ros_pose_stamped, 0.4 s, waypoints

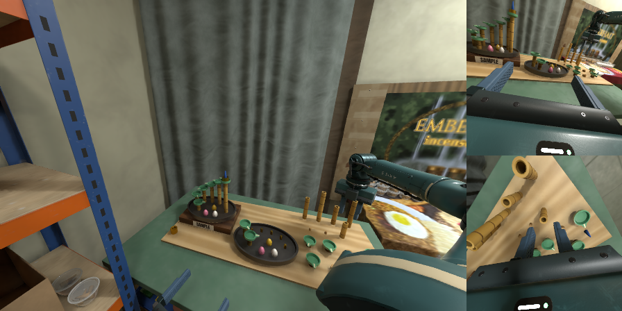R 226 -717 130, 0 0 -100, -100 -2 0, 35. L 344 -156 111, 33 -94 7, -94 -34 0, 110. Base. Head -38 18. Camera 103 -57 525, 75 -58 -31, -61 -79 0
right_pose: {position: {x: 0.2257, y: -0.7175, z: 0.1296}, orientation: {x: -0.713, y: 0.701, z: 0.000, w: 0.001}}
right_gripper: {position: 0.0352}
left_pose: {position: {x: 0.3441, y: -0.1565, z: 0.1111}, orientation: {x: 0.558, y: -0.392, z: 0.597, w: 0.422}}
left_gripper: {position: 0.1100}
base: {forward: 0.0000, left: 0.0000, turn_left: 0.000}
head: {pan: -0.662, tilt: 0.313}

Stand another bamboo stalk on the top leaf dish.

right_pose: {position: {x: 0.2270, y: -0.7196, z: 0.0722}, orientation: {x: -0.713, y: 0.701, z: -0.002, w: -0.001}}
left_pose: {position: {x: 0.3440, y: -0.1565, z: 0.1112}, orientation: {x: 0.558, y: -0.392, z: 0.597, w: 0.423}}
